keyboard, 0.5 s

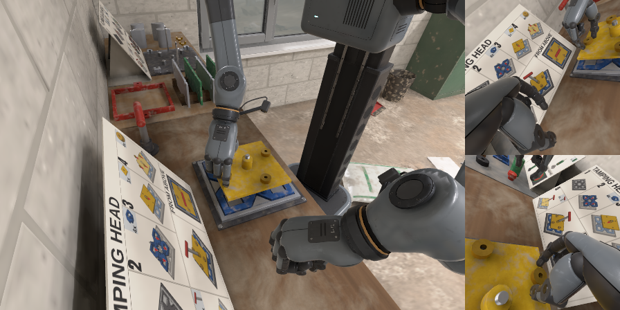R -7 465 450, -1 100 0, -23 0 -97, 18, tips 16 22 123, 26 70 125, 6 43 71, -13 40 64. L 115 410 203, 0 100 0, 97 0 -24, 24, tips 17 -19 124, 26 -74 125, 6 -44 75, -13 -41 66. Camera 1324, 2 66 75, 100 -2 0

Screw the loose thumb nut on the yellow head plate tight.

R> d2 r1 s4 q55 x1 index 0 0 -1 middle 0 0 1 ring 0 0 2 L> d1 s1
